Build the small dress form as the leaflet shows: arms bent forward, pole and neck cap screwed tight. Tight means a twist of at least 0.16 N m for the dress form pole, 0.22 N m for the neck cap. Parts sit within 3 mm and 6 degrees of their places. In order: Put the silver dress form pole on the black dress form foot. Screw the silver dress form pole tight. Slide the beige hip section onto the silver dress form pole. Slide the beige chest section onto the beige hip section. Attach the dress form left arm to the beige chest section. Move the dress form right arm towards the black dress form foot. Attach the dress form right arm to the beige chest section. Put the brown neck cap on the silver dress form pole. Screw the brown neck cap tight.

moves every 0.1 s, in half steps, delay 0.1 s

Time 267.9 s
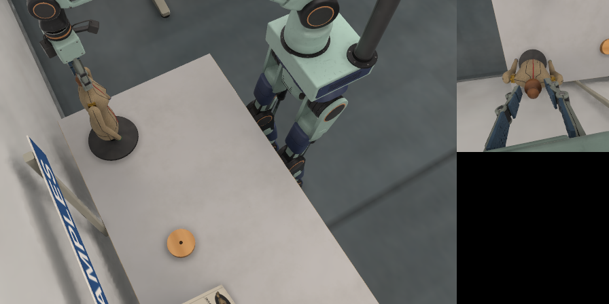C564 R398739422499600499560500420054e483659446

hold
R500500500500500500500
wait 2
R499500498500500500460
R500500500500500500460
R500500500500500500460
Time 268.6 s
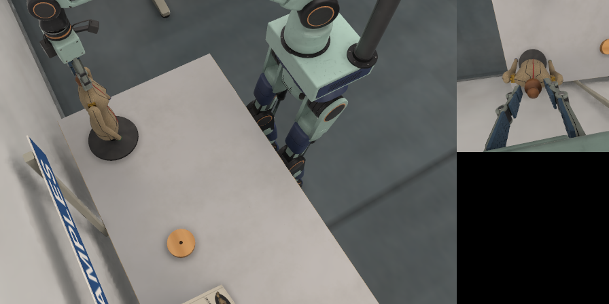C564 R398739422499600499560500420048e483659446

R500500500500500500460
R500500500500500500490
R500500500500500500490
R500500500500500500490
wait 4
R500500500500518500500
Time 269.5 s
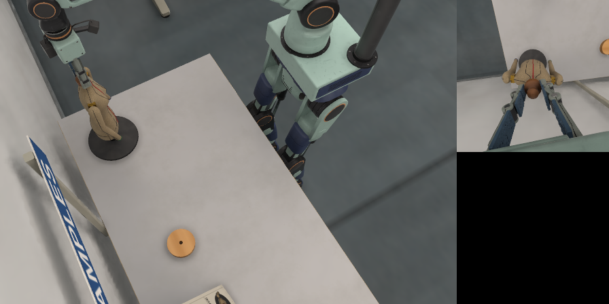C564 R398739422499600499560500420035e483659446

R500500500500550500500
R500500500500572500500
R500500500500578500500
R500500500500580500500
R500500500500580500500
